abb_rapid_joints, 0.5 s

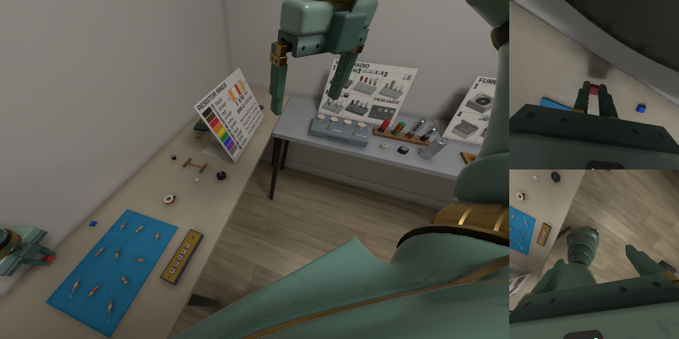R joints 130 54 -88 118 -107 135 -161, 342 -230 462, 0 0 -100, 0 -100 0, 110. L joints 79 57 -107 67 104 -67 94, 498 497 40, 6 11 -99, 88 -47 0, 17. Torso joints 376. Base. Camera 124 -32 608, 58 -26 -77, -41 -91 0
T_ROB_R: MoveAbsJ [130.0,53.8,-87.6,117.9,-106.9,135.0,-161.0], vmax, fine, tool0;
T_ROB_R: g_MoveTo 110.0;
T_ROB_L: MoveAbsJ [79.3,57.1,-106.8,66.7,104.4,-66.8,94.5], vmax, fine, tool0;
T_ROB_L: g_MoveTo 17.2;
Set_torso [375.7];
Set_base [0.0,0.0,0.0];

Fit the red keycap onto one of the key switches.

T_ROB_L: MoveAbsJ [87.6,64.6,-105.5,79.0,105.7,-77.8,101.7], vmax, fine, tool0;
T_ROB_L: g_MoveTo 13.7;
